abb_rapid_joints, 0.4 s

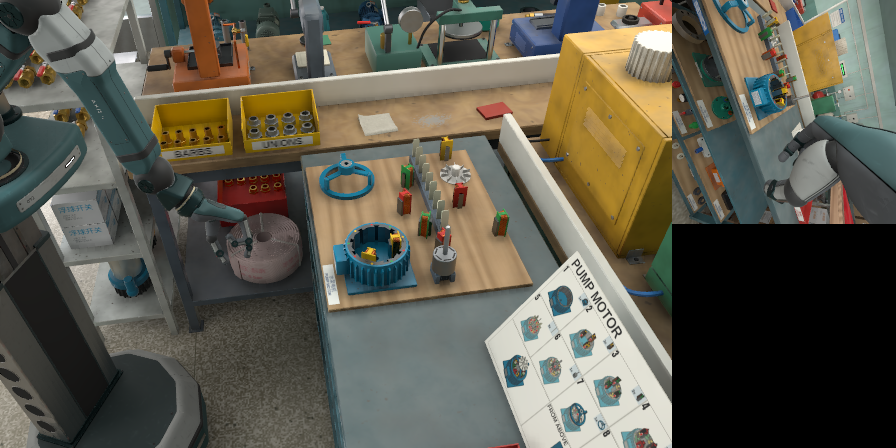R joints -6 36 128 -30 -40, 557 43 220, 28 -36 -89, 80 60 1, 18, tips 15 24 124, 16 70 125, 6 44 74. Torso joints 859. Base. Camera 1042 -728 1113, -23 70 -68, 96 29 -4
MoveAbsJ [-6.0,36.3,128.4,-29.6,-39.7], vmax, fine, tool0;
g_MoveTo 17.8;
Set_thumb [15.1,24.1,124.1];
Set_index [15.6,69.9,125.4];
Set_middle [6.1,43.8,73.9];
Set_torso [858.8];
Set_base [0.0,0.0,0.0];

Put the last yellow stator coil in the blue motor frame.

MoveAbsJ [-5.8,36.5,128.1,-29.5,-39.7], vmax, fine, tool0;
g_MoveTo 18.1;
Set_thumb [15.0,24.6,124.2];
Set_index [15.5,69.9,125.4];
Set_middle [5.7,43.9,74.3];
Set_base [-46.0,-0.9,2.3];
